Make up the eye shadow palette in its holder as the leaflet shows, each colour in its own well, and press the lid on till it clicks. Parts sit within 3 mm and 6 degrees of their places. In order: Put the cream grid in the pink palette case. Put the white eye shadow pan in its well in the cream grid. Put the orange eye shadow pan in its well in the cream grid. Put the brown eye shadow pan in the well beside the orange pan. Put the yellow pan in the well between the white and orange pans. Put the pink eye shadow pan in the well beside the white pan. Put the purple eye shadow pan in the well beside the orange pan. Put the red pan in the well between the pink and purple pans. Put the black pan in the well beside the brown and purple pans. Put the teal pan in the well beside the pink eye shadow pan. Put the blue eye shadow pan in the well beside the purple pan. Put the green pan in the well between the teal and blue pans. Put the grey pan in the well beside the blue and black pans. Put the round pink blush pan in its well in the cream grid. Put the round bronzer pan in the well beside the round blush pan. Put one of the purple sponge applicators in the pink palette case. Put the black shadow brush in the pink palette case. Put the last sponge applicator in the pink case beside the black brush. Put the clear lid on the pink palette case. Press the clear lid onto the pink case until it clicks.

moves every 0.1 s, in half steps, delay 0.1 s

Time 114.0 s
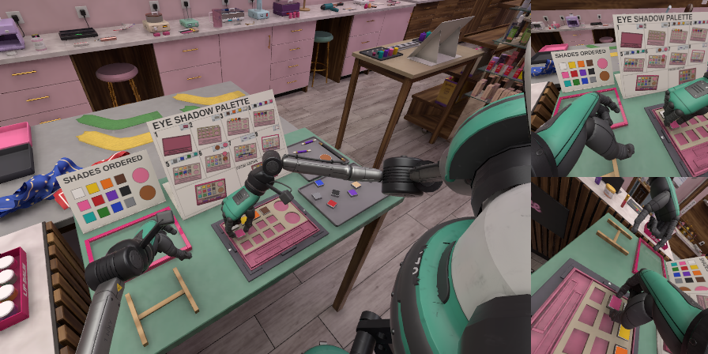C541 R488657373500600500414500449013t514527625i515566626m507544566r490542558l478541553e591612382 L455637349546582535560501420045t515494624i515413626m506456574r490460566l478461559e472584233

Rt500497500i500503500
Rt500497500i500502500m500500502r500500502l500500502
Rm500499503
hold
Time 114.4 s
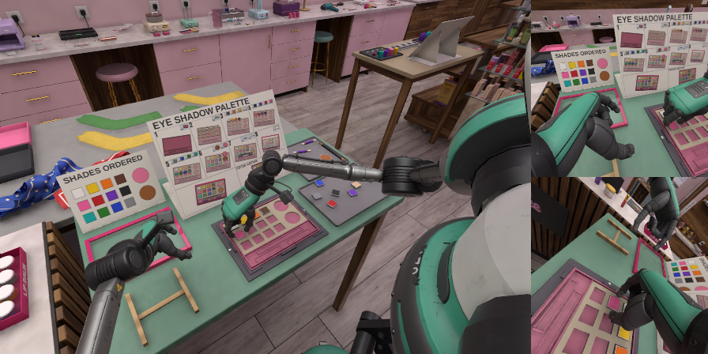C541 R488657373500600500414500449017t514524625i515568625m507544568r490542560l478541554e591612382 L455637349546582535560501420045t515494624i515413626m506456574r490460566l478461559e472584233

Ri500502500m500500502r500500502l500499501
hold
Rr500499501
Rt501500500r500499501l501500501
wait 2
R500490500
R504482501
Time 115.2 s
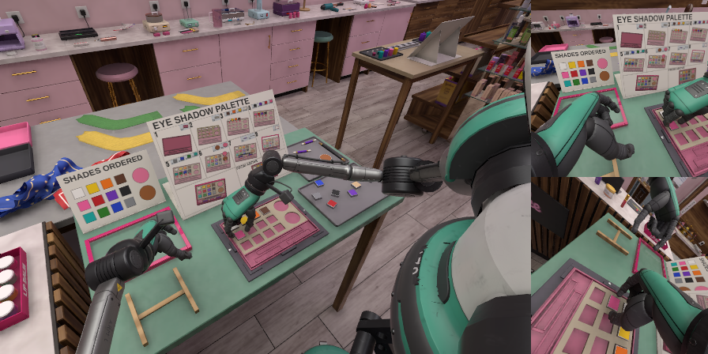C541 R488657373500600500414500449018t515523625i515569625m507543570r490541563l479540557e591612382 L455637349546582535560501420045t515494624i515413626m506456574r490460566l478461559e472584233

R515478505m500500501l500499501
R526480511i500499500m499500503r500500502
R543488522500502500500t500501500l500500501
R557494529500504500500r500500502l500500502
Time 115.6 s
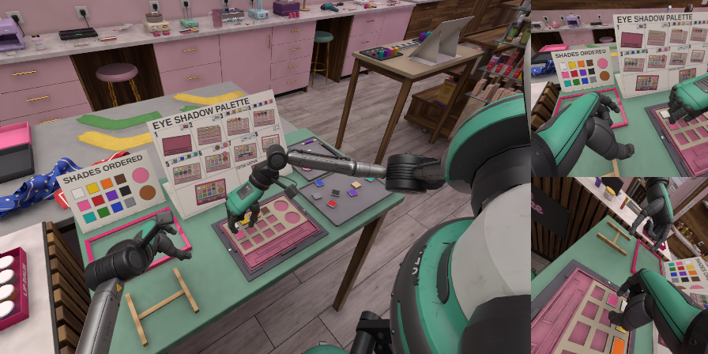C541 R491653375499600500414499449018t515523625i515570625m506543572r490540564l478539557e593611384 L455637349546582535560501420045t515494624i515413626m506456574r490460566l478461559e472584233

R572498537500506500500m500500502r500500502
R581498540500506500500
R587498542
R589498541501504498500t500499500i500501500
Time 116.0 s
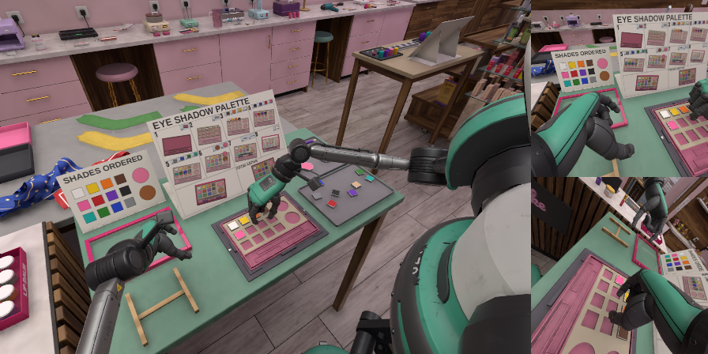C541 R507652383499600500412499453017t515524625i515570625m506543574r490540566l478539559e608607387 L455637349546582535560501420045t515494624i515413626m506456574r490460566l478461559e472584233

R589498543501506498500e585454507
R588498545498506499500
R590498545498506499500
R588500545499506497500
